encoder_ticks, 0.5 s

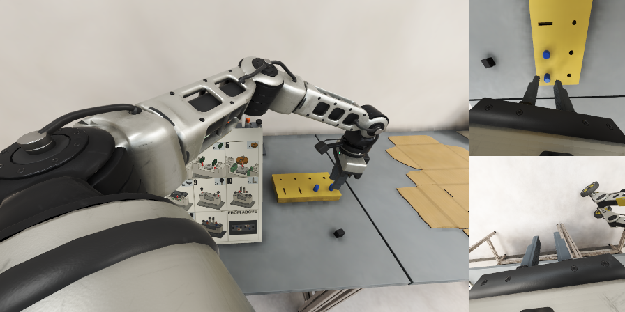R joints 106 67 -100 84 -84 96 -44, 460 -421 232, 0 0 -100, -88 48 0, 28. L joints 90 22 -114 59 -77 70 -15, 567 175 68, 0 0 -100, 76 64 0, 30. Torso joints 472. Base. Head 52 41. Camera 91 66 503, 46 59 -66, 79 -61 0
3258,2808,912,3009,1092,3138,1548,28,3077,2296,755,2721,1173,2847,1877,30,472,0,0,2048,2641,2519

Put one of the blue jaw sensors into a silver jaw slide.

3258,2808,912,3009,1092,3138,1548,28,3055,2286,751,2703,1165,2831,1871,30,472,0,0,2048,2640,2519
